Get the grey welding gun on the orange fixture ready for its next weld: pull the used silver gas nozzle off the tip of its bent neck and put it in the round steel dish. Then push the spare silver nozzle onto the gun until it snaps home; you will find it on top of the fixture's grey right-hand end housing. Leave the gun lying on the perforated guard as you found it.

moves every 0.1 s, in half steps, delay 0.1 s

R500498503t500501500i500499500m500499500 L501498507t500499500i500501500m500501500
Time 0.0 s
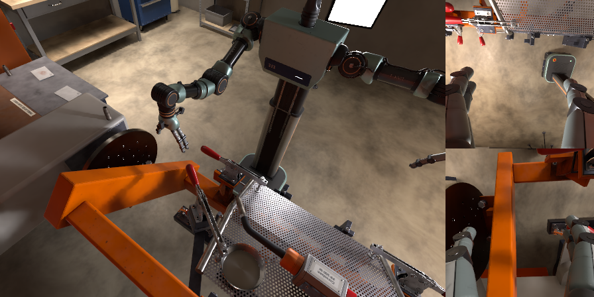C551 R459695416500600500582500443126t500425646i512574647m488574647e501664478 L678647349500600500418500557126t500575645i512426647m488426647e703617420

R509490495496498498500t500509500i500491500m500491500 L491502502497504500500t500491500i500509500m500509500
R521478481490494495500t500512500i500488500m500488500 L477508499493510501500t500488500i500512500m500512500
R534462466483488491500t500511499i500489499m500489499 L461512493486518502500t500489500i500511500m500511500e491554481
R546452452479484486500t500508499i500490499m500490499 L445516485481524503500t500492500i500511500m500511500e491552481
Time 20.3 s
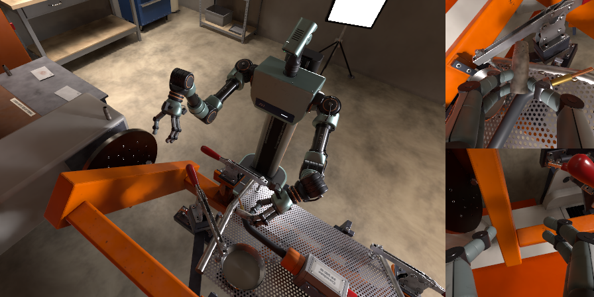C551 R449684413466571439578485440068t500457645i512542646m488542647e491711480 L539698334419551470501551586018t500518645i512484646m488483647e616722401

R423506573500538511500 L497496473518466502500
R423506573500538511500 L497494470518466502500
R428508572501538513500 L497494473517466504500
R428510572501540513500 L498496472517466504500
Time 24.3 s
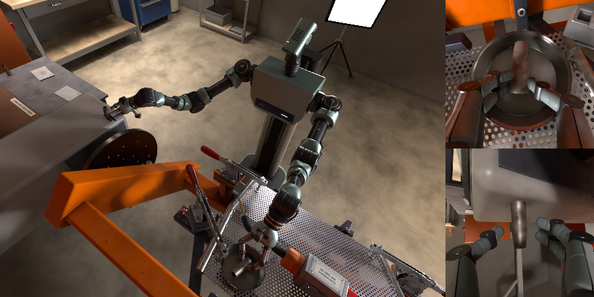C551 R375711469414550508491500400044t500469645i512530647m488530646e476723511 L534711301453567442431513571017t500518645i512484646m488483646e600698400

R491504502t500505500i500495500m500495500 L504506502
R499498501t500505500i500495500m500495500 L503506503
Rt500505500i500495500m500495500
Rt500505500i500495500m500495500
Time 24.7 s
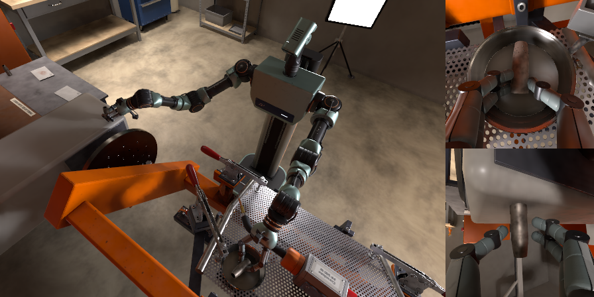C551 R372713470414550508491500400032t500475645i512525647m488524646e475722511 L534713301453567442431513571017t500518645i512484646m488483646e600699400

Rt500505500i500495500m500496500
Rt500505500i500495500m500495500
Rt500505500i500495500m500496500
Rt500500501i500495500m500495500
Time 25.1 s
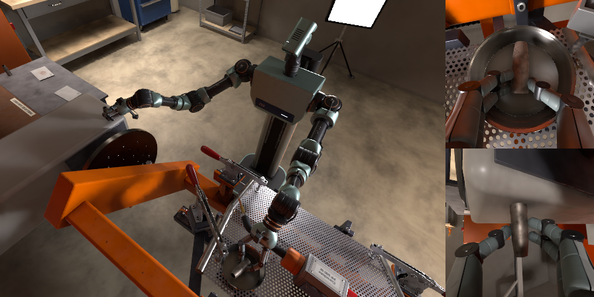C551 R372713470414550508491500400021t500481645i512519647m488519646e475722511 L534713301454567442431513571017t500518645i512484646m488483646e600699400

Rt500502499i500498499m500499499
Rt500513495i500491497m500492497
Rt500523489i500485493m500486494
Rt500527486i500480491m500481492
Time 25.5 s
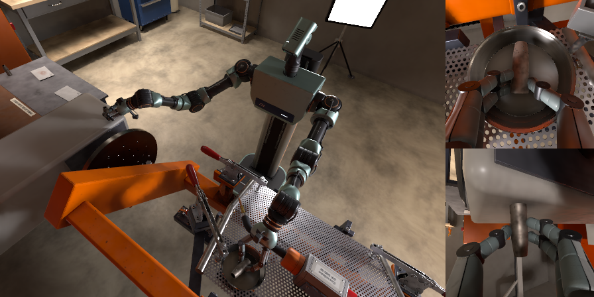C551 R372713470414550508491500400018t500482646i512517647m488517646e475722511 L534713301454567442431513571017t500518645i512484646m488483646e600699400

Rt500525487i500481492 Lt500478490i500517493m500519492
R504482499499500499500t500524488m500480492 Lt500490496i500508497m500509497
R507462496497502497500 Lt500501500i500499500m500499500
R518446484490506493500 L506488503t500502500i500498500m500498500
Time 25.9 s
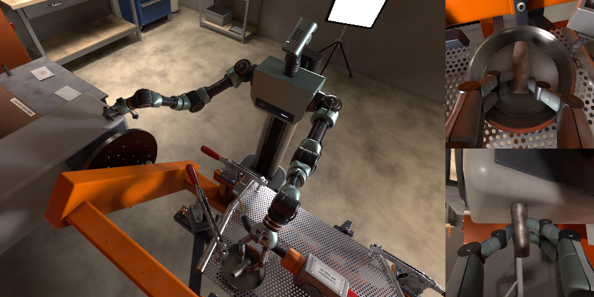C551 R372712470414550507491500400014t500485644i512515646m488517646e475722511 L534713301454567442431513571018t500519645i512484646m488483646e600699400

R531446472484510488500 L507470505t500502500i500497500m500497500
R543448458475512485500 L511442512499502499500t500503500i500496500m500497500
R552450450471514480500 L517422522497506494500t500510500i500489500m500490500
R555454444470512479500 L521432529492514488500t500517500i500482500m500483500
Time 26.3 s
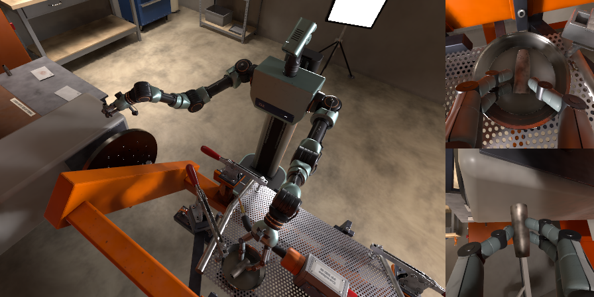C551 R377702464418557506485490402014t500485644i512515646m488517646e475714503 L535708302454567442431514571024t500522645i512481646m488480646e600698400

R559456440468512480500 L524458532488522481500t500519500i500479500m500480500
R564460436468510480500 L523484534487528477500i500485500
R565464438468510480500 L523494531487528477500
R569464436468508480500 L523498531485528475500
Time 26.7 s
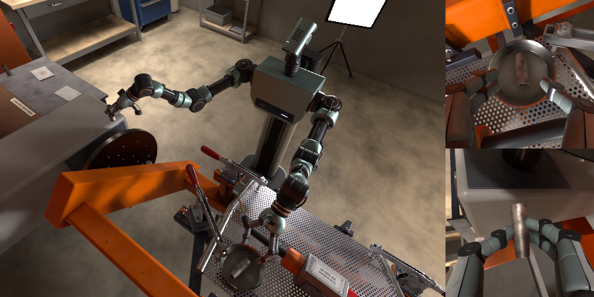C551 R389694451428569499474472408014t500485644i512515646m488517646e477704493 L539699308454568443443527578063t500541645i512461646m488461647e601699400

R572466436470508479500 L523496531485528475500
R575468434468508477500 L521496532485530475500
R576472435470508476500m500479491 L521496532487528477500
R581474434470508476500 L521498532488528475500
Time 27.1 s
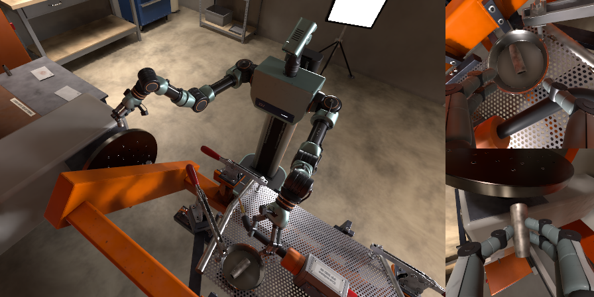C551 R403688437438577487463457418014t500485644i512515646m488517646e481697485 L543698313454570445466543583068t500543645i512458646m488458646e602705400

R582474436471508475500 L521494532487528477500
R585478438473508476500 L523496531487528477500
R586480440474508475500 L523496531485528475500
R589484440476508473500 L521496529485528475500
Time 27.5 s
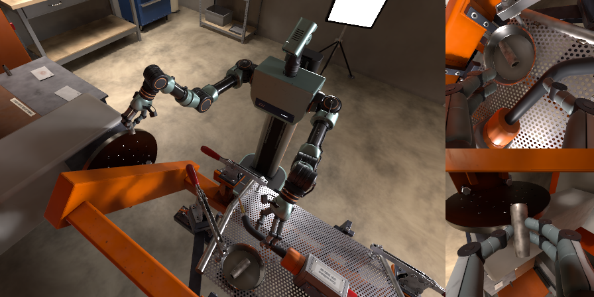C551 R419683423450583474451448430014t500485644i512515646m488517646e486692479 L547698320455572447491555583068t500543645i512458646m488458646e603709401

R586486443477506472500 L520496531487528477500
R581490450478506474500 L520496531488526478500
R575494455481506474500 L519496529488524478500
R568496462484506477500 L516498526490522480500
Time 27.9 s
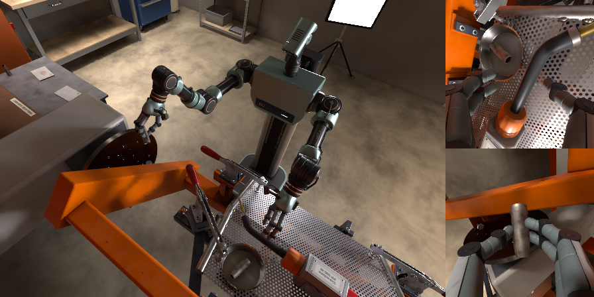C551 R437681410464585462437448442014t500485644i512515646m488517646e491690474 L551697326457574448517563576068t500543645i512458646m488458646e604712402

R562498467488504478500 L513496523489520483500
R552500474489504483500 L512496519492516486500
R543498479492502486500 L511498515495514488500
R529498487493502490500 L509498513495512491500
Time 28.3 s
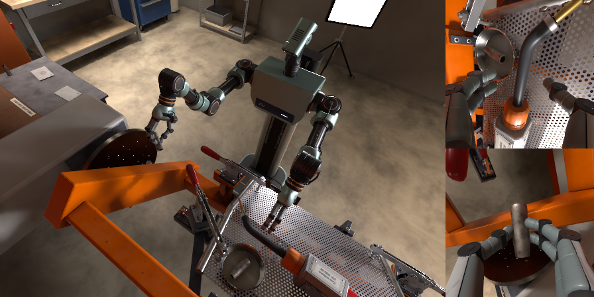C551 R450681402476586455428453449014t500485644i512515646m488517646e495690471 L554697330460576449535565567068t500543645i512458646m488458646e605714402

R513498496497500494500 L508498512496508493500
hold
hold
hold
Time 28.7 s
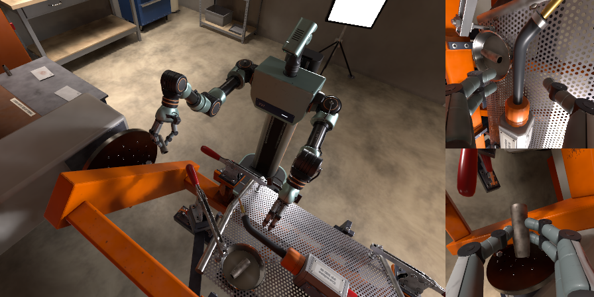C551 R454681400480586453425455451014t500485644i512515646m488517646e496690471 L555697332460576449543565563068t500543645i512458646m488458646e605715403

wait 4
R501498504
hold
hold
R524500491496502493500 L492512491500502500500t500498500i500502500m500502500
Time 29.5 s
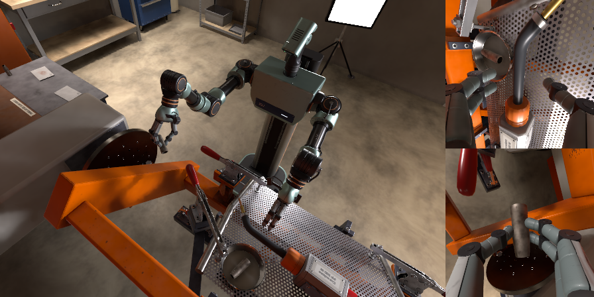C551 R453681400480586453425455451014t500485644i512515646m488517646e496691471 L555697332460576449543564564068t500543645i512458646m488458646e605715403

R549502479492504483500 L482528481t500495500i500505500m500505500
R575506466491506473500 L480540475
R588510463489508467500t500523489i500483493m500478490 L480540472t500495500i500505500m500505500
R598514462489508464500 L481538477t500495500i500505500m500505500
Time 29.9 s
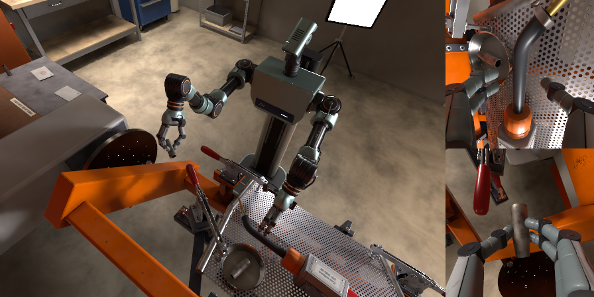C551 R464683395490586449418464455014t500485644i512515646m488517646e498692469 L552703327460577450543564563060t500539645i512462646m488462646e604716403

R598518464489508461500 L484530482t500495500i500505500m500505500
R595518467492506459500 L489520488t500495500i500505500m500505500
R593524471495506459500 L492514491t500495500i500505500m500505500
R590526474495506459500 Lt500496500i500505500m500505500
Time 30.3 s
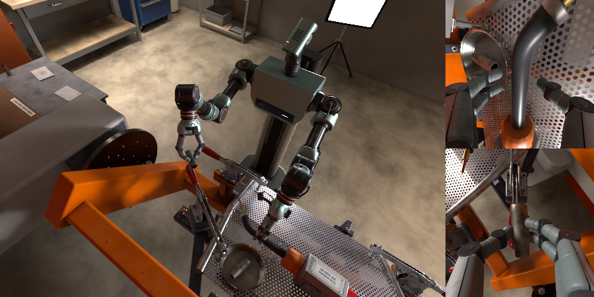C551 R484687387510582443409485462014t500484644i512515646m488517646e504697466 L548710323460577450543564563048t500533645i512468646m488468646e604717404

R589530475495508459500 L499502501t500496500i500505500m500505500
R583534478497508459500 Lt500496500i500505500m500505500
R580536481497508459500 Lt500496500i500505500m500505500
R573538485497508459500 Lt500496500i500505500m500505500
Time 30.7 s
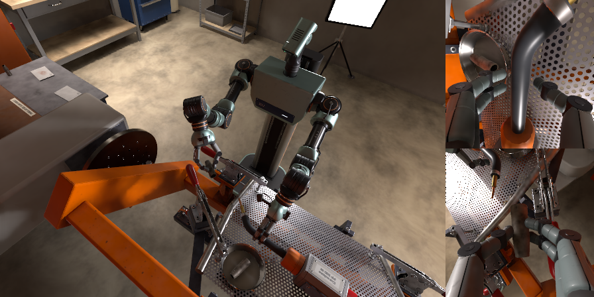C551 R502693381529575440406511468014t500484644i512515646m488517646e511705465 L548710323460576449543564563038t500528645i512474646m488473646e604717404

R570542487499508460500 Lt500496500i500505500m500505500
R560542488499508463500 Lt500496500i500504500m500505500
R551540491499508466500 Lt500496500i500504500m500505500
R540534496500510470500 Lt500496500i500504500m500505500
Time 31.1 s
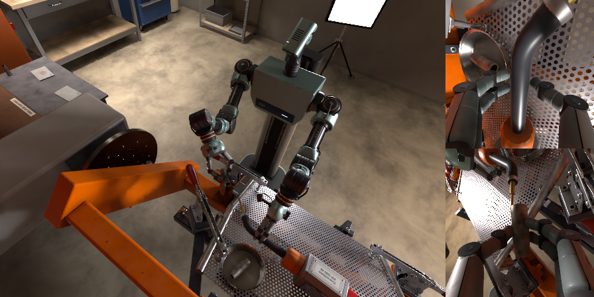C551 R516702377545564437411536473014t500484644i512515646m488517646e518716466 L548710323460576449543564563027t500523645i512479646m488479646e604717404

R530528500501510475500 Lt500496500i500504500m500505500
R518522502501510480500 Lt500499500i500501500m500501500
R514516503501508483500 Lt500490496i500507497m500507497
R511510503500506489500 Lt500480492i500514495m500515494
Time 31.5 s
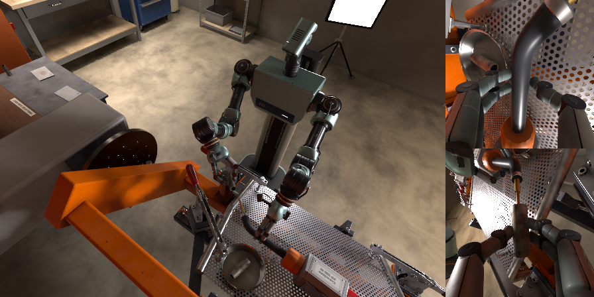C551 R522708376550556434416551479014t500484644i512515646m488517646e523725469 L548710323460576449543564563024t500522646i512481647m488481647e604717404

R508506503500504492500 Lt500474488i500519492m500520492
hold
Li500520492m500521491
Lm500521492
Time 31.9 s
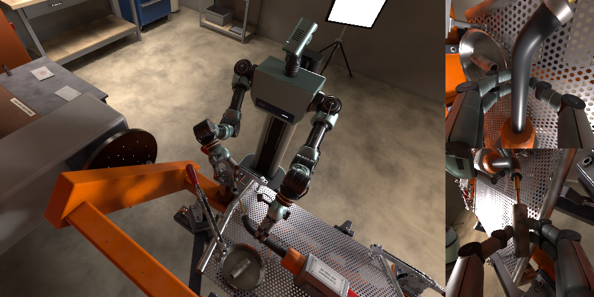C551 R523709376551553433419555482014t500484644i512515646m488517646e525727470 L548710323460576449543564563021t500520645i512482646m488482646e604717404

R500498503
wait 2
R508510503507494502500
R515522502514490503500
R519524494515488505500
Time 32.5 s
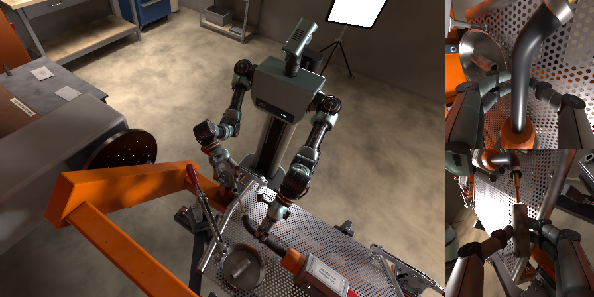C551 R524711376553556436419555481014t500484644i512515646m488517646e524727470 L548710323460576449543564563021t500520645i512482646m488482646e604717404

R516516482513490505500
R514504468
R515498457
R515494451500500500500
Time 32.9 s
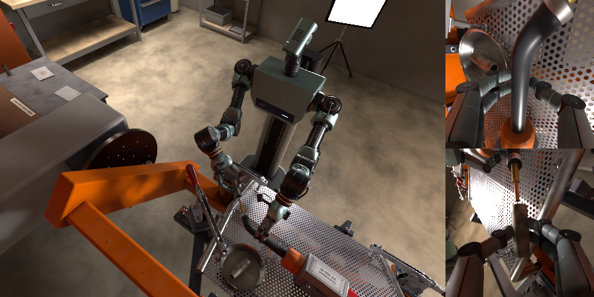C551 R527714371555561443418555481014t500484644i512515646m488517646e525721467 L548710323460576449543564563021t500520645i512482646m488482646e604717404

R512492454
R509490456
R509492462
R508490468
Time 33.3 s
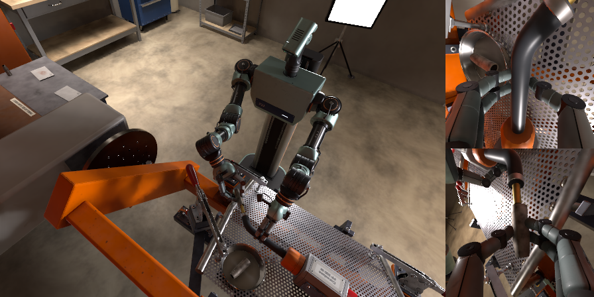C551 R530713361555562443419555481014t500485644i512515646m488517646e524712463 L548710323460576449543564563021t500520645i512482646m488482646e604717404

R505492476
R502494485
R502500493i500484494m500477489
R506502492
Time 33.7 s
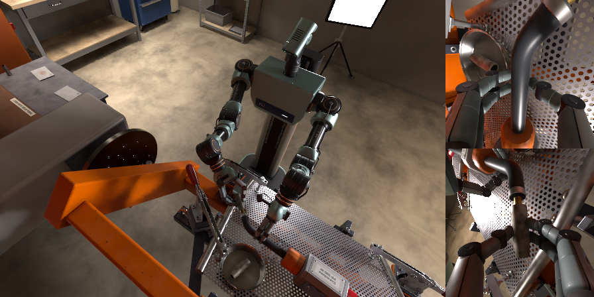C551 R530712356555562443419555481014t500484644i512515646m488517646e522704461 L548710322460576449543565563021t500520645i512482646m488482647e604717404

R509502492 L501496507500502500500
R512498492
R513496491
R513494488
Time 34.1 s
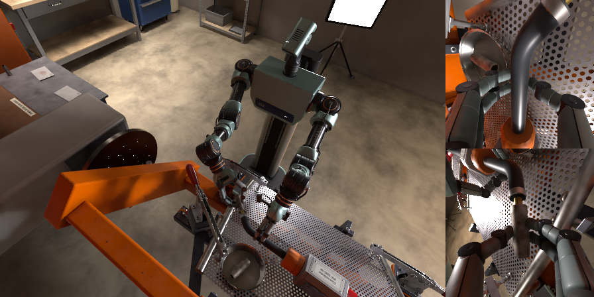C551 R530713355555562443418555481014t500484644i512515645m488517646e522703460 L548711322460576449543565563021t500519645i512481646m488481647e604717404

R513494488
R512496486t500524488i500482493m500481492 L499496514501502499500
R512496484
R512498484
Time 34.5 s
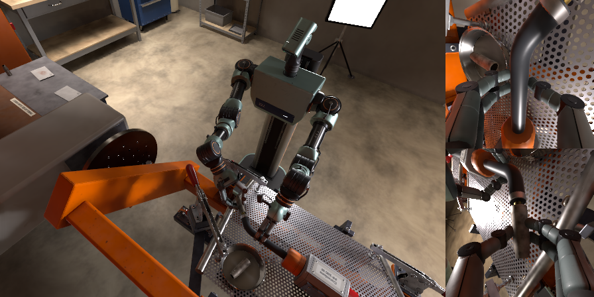C551 R531712353555562443418555481014t500485644i512515645m488517646e522699460 L548711322461576449543565563021t500519645i512480647m488481647e604717404

R512498486
R510498491 L498496515i500522491m500522490
R512496492 L498494515
hold
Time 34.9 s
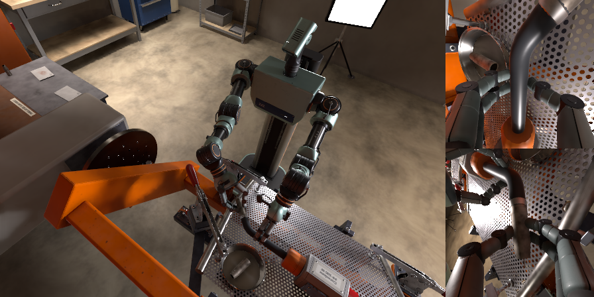C551 R531712351555562444418555481014t500485644i512515645m488517646e521692459 L548711322461576448543565563021t500518644i512480647m488480647e604717404

hold
R513498499
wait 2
R511500509 L498494513
R509502519 L498496510
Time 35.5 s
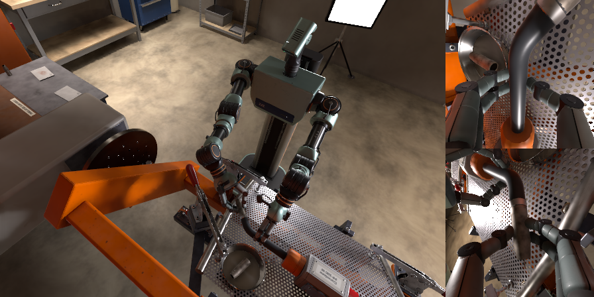C551 R531712350555562444418555481014t500485644i512515645m488517646e521690459 L548711322461576449543564563021t500517644i512479647m488480647e604717404

R506508524497500497500 L498498510i500523491m500523491
R500508524 L497498506499502499500
R496510520 L494500503497500497500i500520492m500520492
R494508514499498499500 L494500500
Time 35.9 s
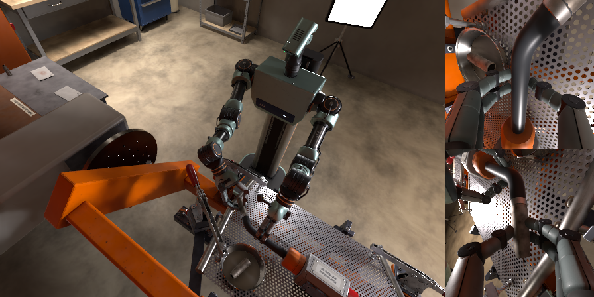C551 R532713353555560442419555480014t500485644i512515646m488517646e522701460 L549711323461577450544563563021t500520644i512482647m488482646e604717404

R492504512 L494498500t500475489i500517493m500518493
hold
hold
hold
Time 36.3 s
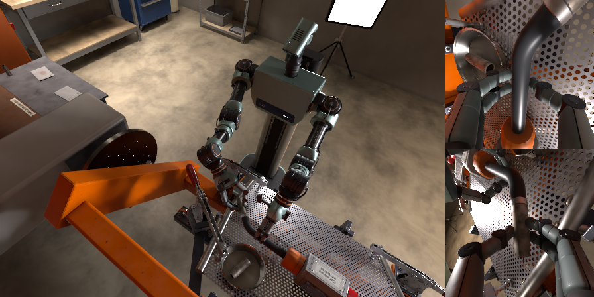C551 R532714353556559442419555479014t500485644i512516646m488518646e522702460 L548712323462578450545563563021t500520644i512482646m488482646e603717405

hold
L497496506500500500500
hold
R494498511
